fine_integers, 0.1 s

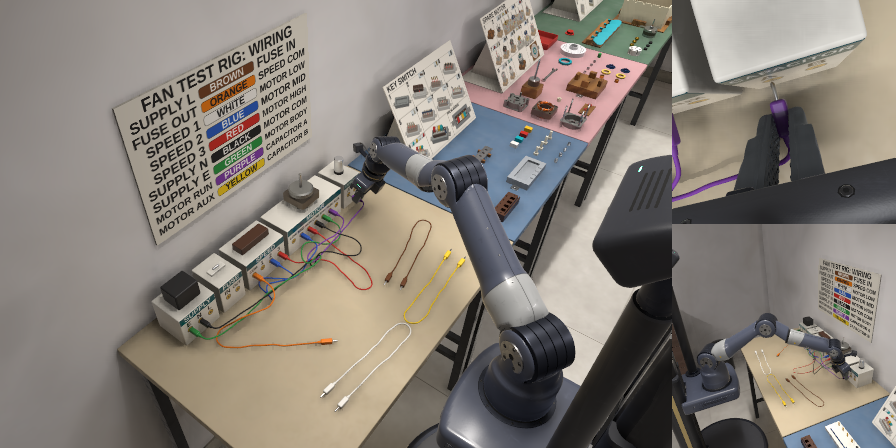R 701 -301 854, 37 0 -93, 0 -100 0, 11. Base. Camera -7 726 1906, 45 -58 -68, -79 -61 0
70074,-30139,85364,-30831,48,-5969,1074,0,0,0

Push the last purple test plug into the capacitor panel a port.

70587,-30154,85376,-30843,-2,-5985,0,-4,1,-1
